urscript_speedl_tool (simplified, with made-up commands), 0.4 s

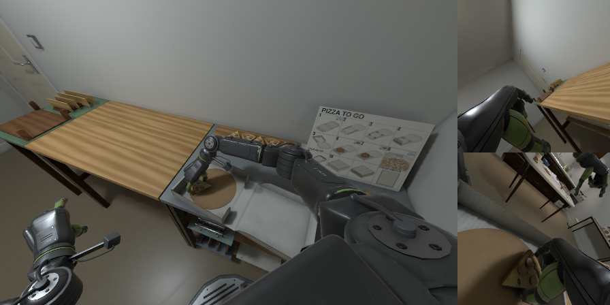R -141 604 398, -9 99 11, -74 0 -68, 45, tips 15 7 125, 15 90 125, 6 44 67, -10 41 60, -22 40 54. L -440 444 190, -46 71 53, 46 71 -54, 57, tips 15 2 125, 15 -96 126, 6 -44 74, -10 -40 66, -21 -39 60. Base. Head -26 45. Camera 1446, 0 71 71, 100 0 0

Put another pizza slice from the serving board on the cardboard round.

right: speedl(in_tool([-0.019, 0.000, -0.116, 0.00, 0.00, 0.02]), a=5)
right: rq_move(127)
right: set_thumb([0.000, -0.004, 0.000])
right: set_index([0.000, 0.000, 0.000])
right: set_middle([0.000, 0.000, 0.008])
right: set_ring([0.000, 0.000, 0.004])
right: set_little([0.000, 0.000, 0.004])
left: speedl(in_tool([0.000, 0.000, 0.000, 0.00, 0.00, 0.00]), a=5)
left: rq_move(104)
left: set_thumb([0.000, 0.000, 0.000])
left: set_index([0.000, 0.000, 0.000])
left: set_middle([0.000, 0.000, 0.000])
left: set_ring([0.000, 0.000, 0.000])
left: set_little([0.000, 0.000, 0.000])
set_base([0.000, 0.000, 0.000])
set_head([0.00, 0.00])
